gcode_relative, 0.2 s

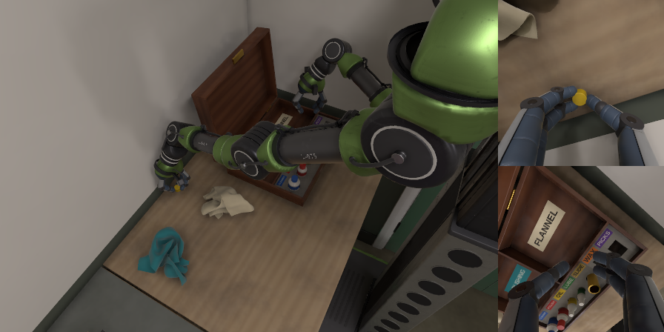R 411 -300 120, -1 0 -100, -77 -64 0, 34, tips 0 -26 145, 12 25 146, -12 25 147. L 688 153 17, 2 -3 -100, 47 88 -2, 10, tips 0 14 145, 12 -14 146, -12 -11 146. Base. Camera 114 593 983, 33 -52 -79, -87 -49 -3

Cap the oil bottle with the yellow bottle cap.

T1 G91 G1 X0.0 Y0.0 Z0.0 A0.0 B0.0 C0.0 S34.5
T2 G91 G1 X0.0 Y0.0 Z0.0 A0.0 B0.0 C0.0 S0.0
